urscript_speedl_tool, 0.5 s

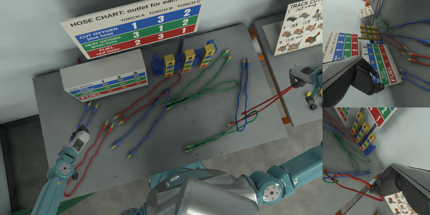R 528 906 269, 25 96 -16, -45 26 85, 0, tips 16 40 125, 17 50 125, 6 45 63. L -349 1017 91, -44 76 47, -72 0 -69, 9, tips 15 -29 125, 15 -63 126, 6 -44 75. Base. Camera 1274, 0 98 19, 100 0 0

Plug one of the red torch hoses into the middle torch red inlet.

speedl(in_tool([-0.008, 0.023, -0.219, -0.20, -0.35, 0.06]), a=5) # right
rq_move(255) # right
set_thumb([0.000, 0.000, 0.000]) # right
set_index([0.000, 0.000, 0.000]) # right
set_middle([0.000, 0.000, 0.000]) # right
speedl(in_tool([0.000, 0.000, 0.000, 0.00, 0.00, 0.00]), a=5) # left
rq_move(229) # left
set_thumb([0.000, 0.000, 0.000]) # left
set_index([0.000, 0.000, 0.000]) # left
set_middle([0.000, 0.000, 0.000]) # left
set_base([0.000, 0.000, 0.000])
